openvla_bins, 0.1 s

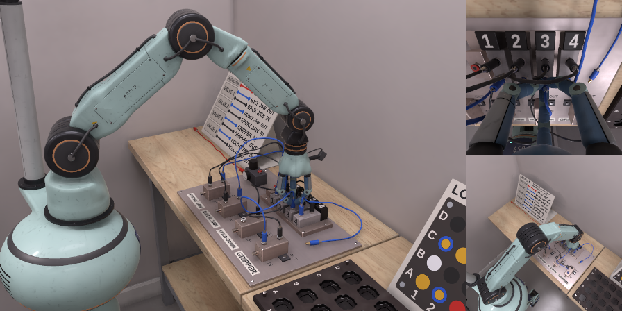R 170 122 1298, 2 90 44, -6 44 -90, 6, tips 0 -8 146, 10 6 146, -11 6 146. Camera 755, -2 -90 -44

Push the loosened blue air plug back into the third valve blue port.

128 126 127 128 128 128 45 128 128 128 128 128 128 128 128 128
